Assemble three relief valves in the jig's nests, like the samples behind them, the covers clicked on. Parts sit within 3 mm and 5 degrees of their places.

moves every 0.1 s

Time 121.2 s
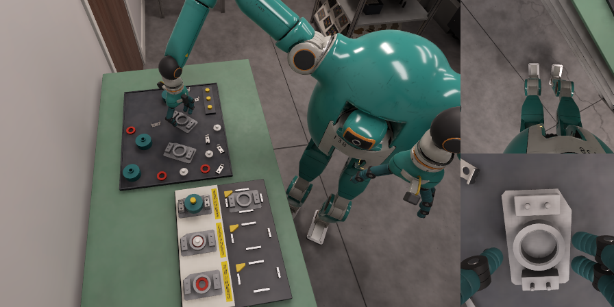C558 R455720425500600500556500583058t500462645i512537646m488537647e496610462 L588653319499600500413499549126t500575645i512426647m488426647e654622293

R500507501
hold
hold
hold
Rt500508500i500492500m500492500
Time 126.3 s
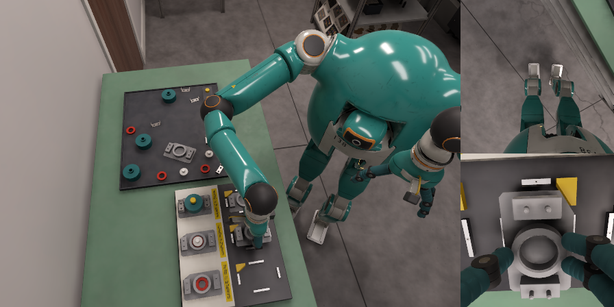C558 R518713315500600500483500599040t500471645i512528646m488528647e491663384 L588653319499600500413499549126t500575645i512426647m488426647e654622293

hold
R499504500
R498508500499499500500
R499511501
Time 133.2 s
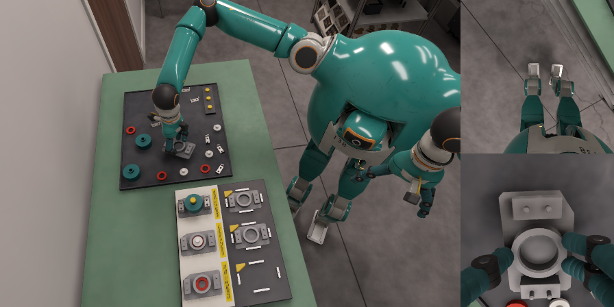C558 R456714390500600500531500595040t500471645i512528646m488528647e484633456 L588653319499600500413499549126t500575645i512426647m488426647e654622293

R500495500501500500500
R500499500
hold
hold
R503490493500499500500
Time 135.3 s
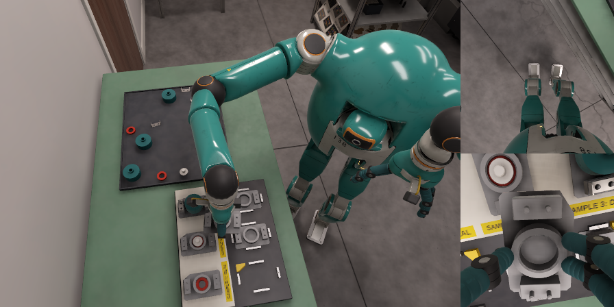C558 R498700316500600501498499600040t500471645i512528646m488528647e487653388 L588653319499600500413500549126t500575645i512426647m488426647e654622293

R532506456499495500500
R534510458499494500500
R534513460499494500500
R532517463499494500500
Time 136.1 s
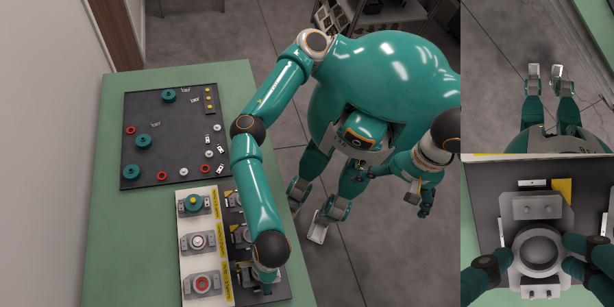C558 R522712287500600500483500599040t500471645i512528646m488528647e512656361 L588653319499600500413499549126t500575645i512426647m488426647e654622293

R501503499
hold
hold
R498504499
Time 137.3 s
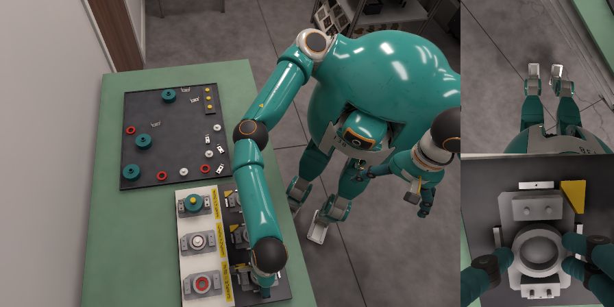C558 R521720286500600500482500598040t500471645i512528646m488528647e514660361 L588653319499600500413499549126t500575645i512426647m488426647e654622293

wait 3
R500501500t500509498i500492498m500492498
Rt500503499i500497499m500497499
Rt500499500i500501500m500501500
Rt500498500i500502500m500502500
Rt500497500i500503500m500503500
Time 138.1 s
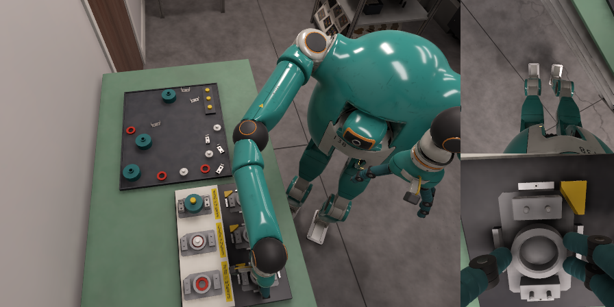C558 R521720286500600500483500598044t500469645i512530646m488530647e514660361 L588653319499600500413499549126t500575645i512426647m488426647e654622293

R500499500t500496500i500504500m500504500
R500494500t500495500i500505500m500504500
R500488500t500497500i500503500
R500483500
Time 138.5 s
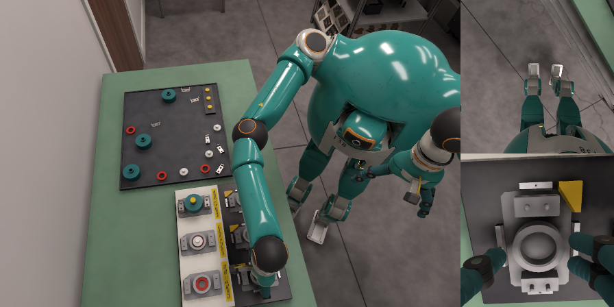C558 R521717286500600500483500598052t500465645i512534646m488534647e513659361 L588653319499600500413499549126t500575645i512426647m488426647e654622293

R500482500
R500489500
hold
hold
hold
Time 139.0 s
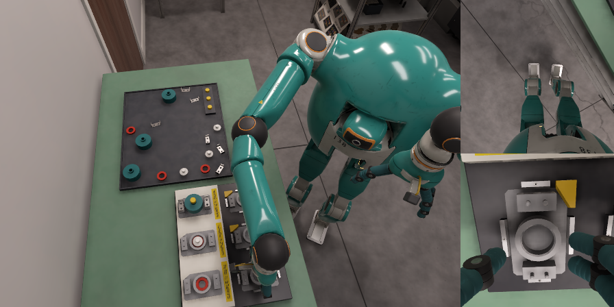C558 R521713286500600500483500598052t500465645i512534646m488534647e513656361 L588653319499600500413499549126t500575645i512426647m488426647e654622293

R494492506t500504500i500496500m500496500
R487484514500501500500t500512500i500488500m500488500
R478481525m500488500
R471483534500501500500t500507500i500493500m500493500
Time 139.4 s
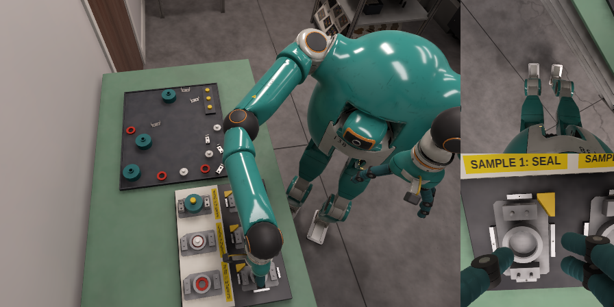C558 R516707292500600500483500599035t500474645i512526646m488526647e505654366 L588653319499600500413499549126t500575645i512426647m488426647e654622293

R466486539500502500500t500504499m500497499
R465489540t500503500i500498500m500497500
R466492540501502499500
R465493540t500507498i500494499m500494499
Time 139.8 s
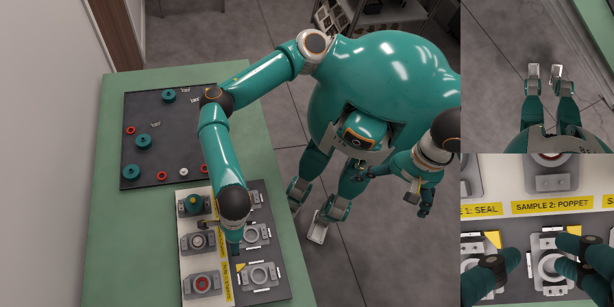C558 R501702310500600500486500599027t500478645i512523646m488521647e490653383 L588653319499600500413499549126t500575645i512426647m488426647e654622293

R465494540500501500500t500501500i500499500m500499500
R465495540500502500500t500505499i500496499m500496499
R465497541t500498502i500500501m500501501
R465497541501501500500t500498501
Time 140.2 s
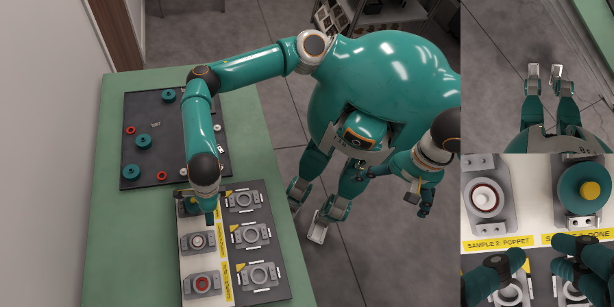C558 R485700328500600499489501599020t500482645i512519646m488518646e481651402 L588653319499600500413499549126t500575645i512426647m488426647e654622293

R465498540501502500500
R465498540500502500500m500501500
R465499540500502499500
R465500540
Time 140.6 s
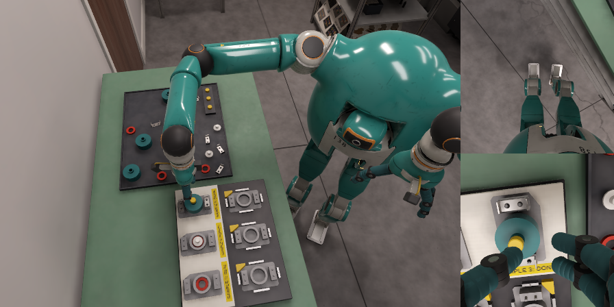C558 R469699345500600500491500600024t500479645i512520647m488520647e477647420 L588653319499600500413499549126t500575645i512426647m488426647e654622293

R465501541500501500500
R465501541500502500500
R465501540500502500500
R465502540501502500500
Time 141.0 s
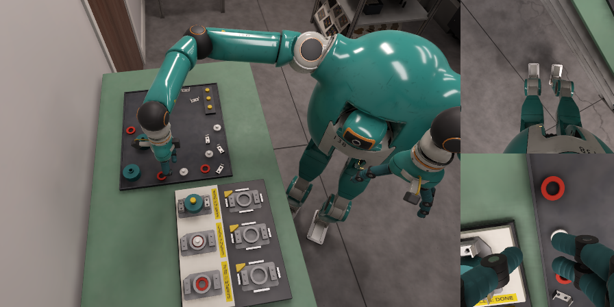C558 R453700363500600500494500600024t500479645i512520647m488520647e477643434 L588653319499600500413499549126t500575645i512426647m488426647e654622293

R465503540
R465504540500501500500
R465504540500502500500
R465505540500502500500
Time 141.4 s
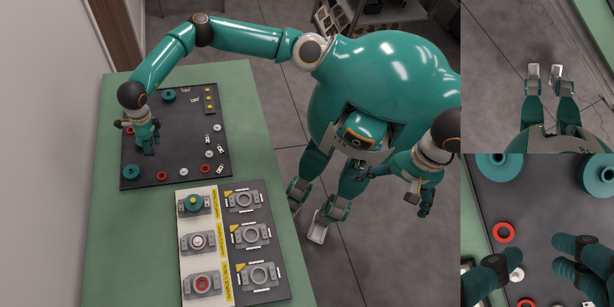C558 R437701381501600500496500600024t500479645i512520647m488520647e479640443 L588653319499600500413499549126t500575645i512426647m488426647e654622293

R466507539500502500500
R466509540
R466510539500502501500
R467512538
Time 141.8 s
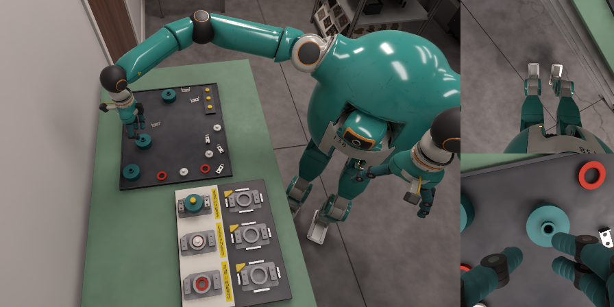C558 R422705399500600500499500600024t500479645i512520647m488520647e479641446 L588653319499600500413499549126t500575645i512426647m488426647e654622293

R469516536500501500500
R472518531500502500500
R480518522
R489516513
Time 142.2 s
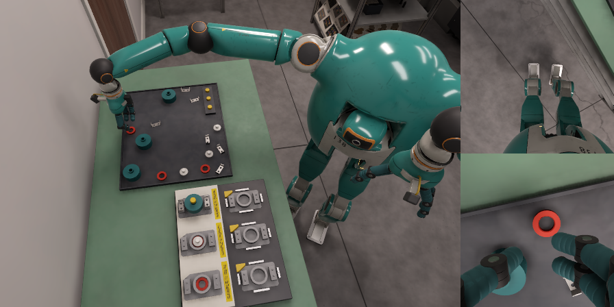C558 R410712412501600500501500600024t500479645i512520647m488520647e478647442 L588653319499600500413499549126t500575645i512426647m488426647e654622293

R495510506
hold
hold
hold
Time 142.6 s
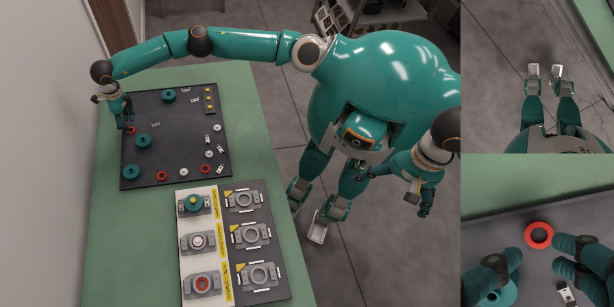C558 R408715414500600500501500600024t500479645i512520647m488520647e478649441 L588653319499600500413499549126t500575645i512426647m488426647e654622293

R499505501
R498510502
R499516502500501500500
R500518501
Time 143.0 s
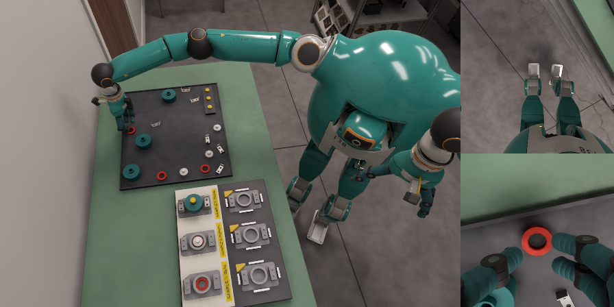C558 R408719415500600500502500600024t500479645i512520647m488520647e478651440 L588653319499600500413499549126t500575645i512426647m488426647e654622293

R500514500
R500507500
hold
hold
R500500499
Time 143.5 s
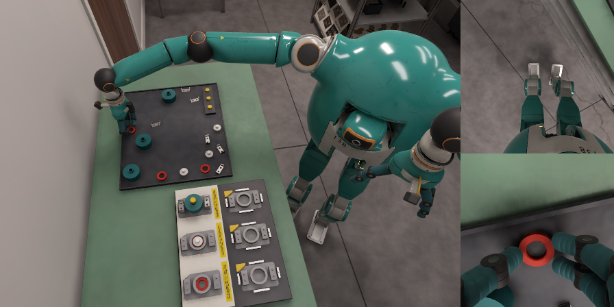C558 R408723415500600500502500600024t500479645i512520647m488520647e478653440 L588653319499600500413499549126t500575645i512426647m488426647e654622293

hold
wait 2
Rt500505500i500494500m500495500
R500500501
Rt500505500i500494500m500495500
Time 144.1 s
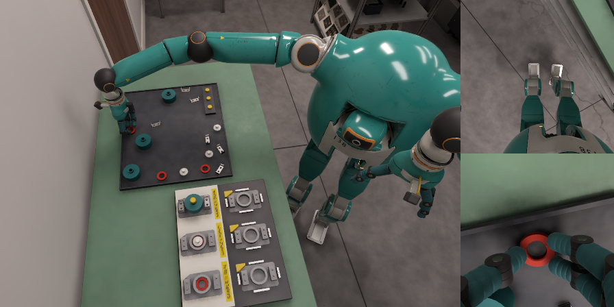C558 R408723415500600500502500600016t500483645i512516647m488516647e478653440 L588653319499600500413499549126t500575645i512426647m488426647e654622293

Rt500505500i500494500m500495500
Rt500502499i500498499m500498499
Rt500505498i500496498m500496498
Rt500508496i500494497m500494497
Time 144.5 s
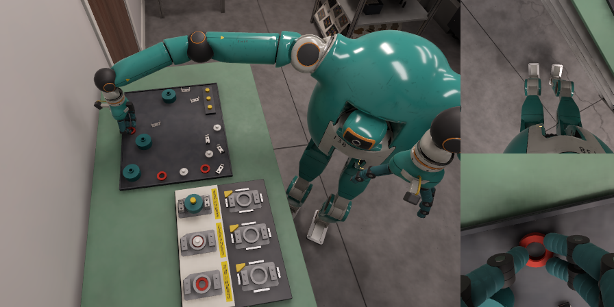C558 R408723415500600500502500600013t500484645i512514647m488515646e478653440 L588653319499600500413499549126t500575645i512426647m488426647e654622293

Rt500508497m500494498
R500498500
R500494500
R500490500
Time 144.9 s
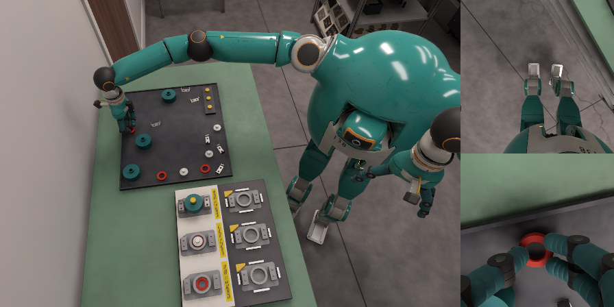C558 R408721415500600500502500600013t500484645i512514647m488515646e478652440 L588653319499600500413499549126t500575645i512426647m488426647e654622293

R500486500
R500484500
R500484500
R500488500
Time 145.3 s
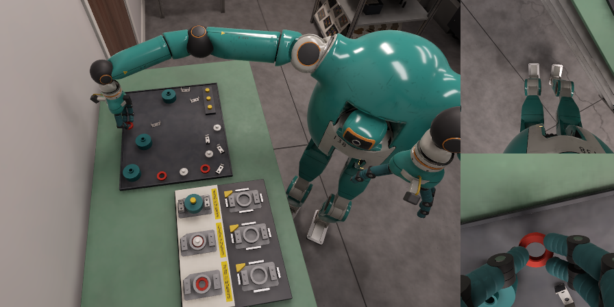C558 R408714415500600500502500600013t500484645i512514647m488515646e478649441 L588653319499600500413499549126t500575645i512426647m488426647e654622293

hold
hold
hold
R505492494
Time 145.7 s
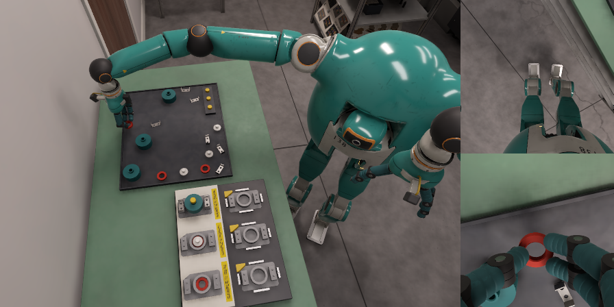C558 R408713415500600500502500600013t500484645i512514647m488515646e478648441 L588653319499600500413499549126t500575645i512426647m488426647e654622293

R512483486
R521479476
R529481468
R533485463501501500500
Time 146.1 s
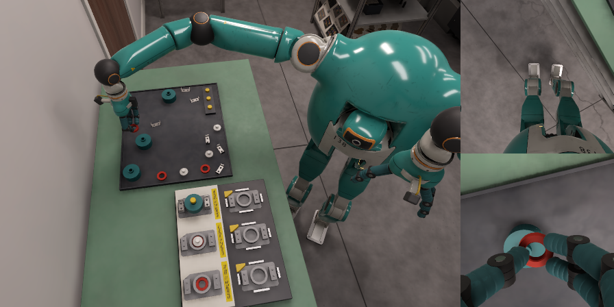C558 R419705403500600500502500600013t500484645i512513647m488515646e479642446 L588653319499600500413499549126t500575645i512426647m488426647e654622293

R534488461
R535491460
R534492460
R535494460
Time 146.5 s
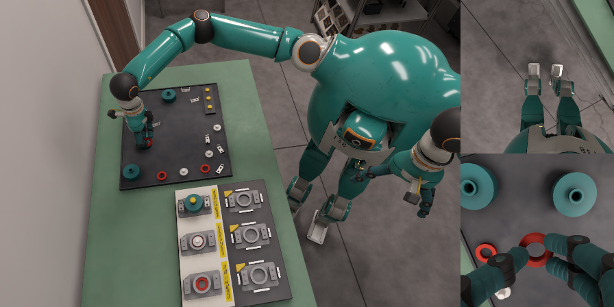C558 R434701385500600500503500600013t500484645i512514647m488515646e479640445 L588653319499600500413500549126t500575645i512426647m488426647e654622293

R535495459500501500500
R534496459
R535497460
R535497460
